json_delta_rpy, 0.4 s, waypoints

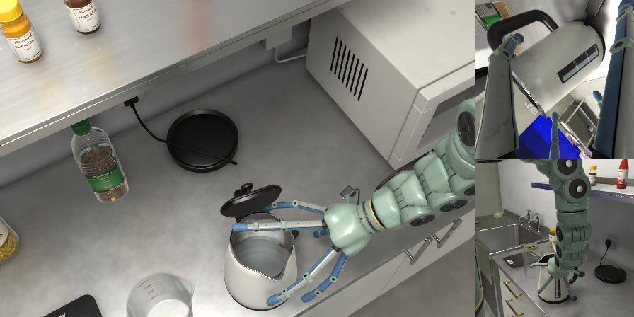R 465 33 138, 29 71 -64, -96 26 -13, 182, tips 0 -100 191, 139 -45 165, 59 81 191, -59 81 192, -137 -45 167. Camera 186 256 1080, 46 -24 -85, -50 -87 -3

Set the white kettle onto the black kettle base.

{"arm": {"position": {"x": 7.7, "y": 19.2, "z": 0.7}, "rotation": {"roll": 0.1, "pitch": -0.1, "yaw": -0.1}, "thumb": {"thumb_x": 0.0, "thumb_y": 0.1, "thumb_z": 0.0}, "index": {"index_x": -0.8, "index_y": 0.3, "index_z": 0.6}, "middle": {"middle_x": -0.2, "middle_y": -0.2, "middle_z": 0.1}, "ring": {"ring_x": 0.1, "ring_y": -0.1, "ring_z": 0.1}, "little": {"little_x": -1.2, "little_y": -0.5, "little_z": -1.2}}}
